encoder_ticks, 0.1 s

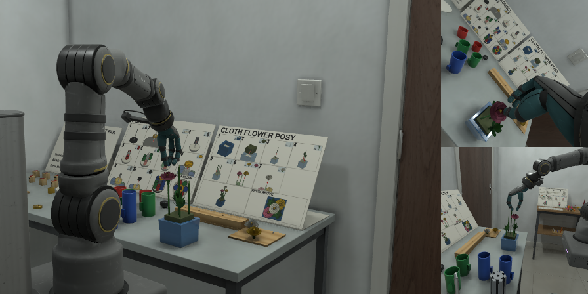R joints -12 -3 11 111 -13 37 22, 459 165 225, 0 0 -100, 99 17 0, 11, tips 13 27 105, 17 51 106, 3 51 105. Torso joints 490. Base. Camera -529 -756 491, 79 59 -16, 61 -80 2
1908,2011,2178,3307,1901,2470,2301,11,13,27,105,17,51,106,3,51,105,490,0,0,2048

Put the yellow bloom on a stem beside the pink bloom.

1910,2010,2173,3287,1911,2490,2287,15,13,24,105,17,54,106,3,55,105,490,0,0,2048
